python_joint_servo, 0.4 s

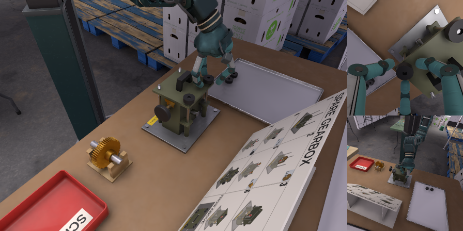R joints 60 14 92 21 -72 148, 331 -358 162, 0 1 -100, -88 47 1, 46, tips 0 -31 152, 27 16 153, -27 16 152. Torso joints 805. Base. Camera 120 -893 571, 14 69 -70, 98 -19 1
arm.servo_j([1.044, 0.243, 1.600, 0.363, -1.252, 2.584])
arm.gripper.move(0.046)
arm.move_thumb(0.000, -0.031, 0.152)
arm.move_index(0.027, 0.016, 0.153)
arm.move_middle(-0.027, 0.016, 0.152)
torso.move(0.805)
base.move(0.000, 0.000, 0.000)

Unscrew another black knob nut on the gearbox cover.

arm.servo_j([0.988, 0.214, 1.638, 0.133, -1.161, 2.946])
arm.gripper.move(0.045)
arm.move_index(0.027, 0.015, 0.153)
